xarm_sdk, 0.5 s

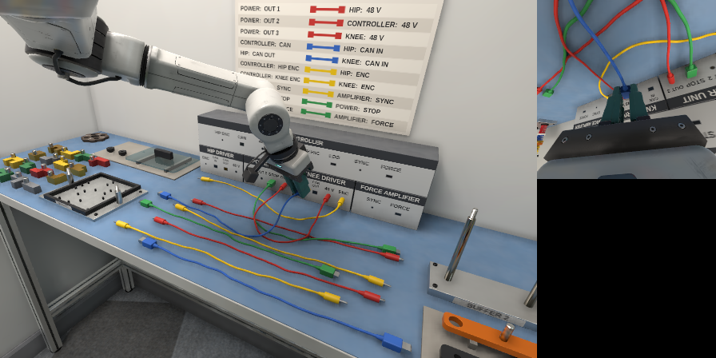R 824 12 76, 47 -19 -86, 36 93 -1, 16. Base. Camera 218 -197 407, 81 39 -44, 46 -89 4
arm.set_servo_cartesian([824.1, 12.4, 76.2, -179.6, 30.6, 159.0])
arm.set_gripper_position(142)
base.move(0.0, 0.0, 0.0)

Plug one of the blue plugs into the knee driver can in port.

arm.set_servo_cartesian([862.7, 36.2, 42.9, -179.8, 30.8, 178.5])
arm.set_gripper_position(0)
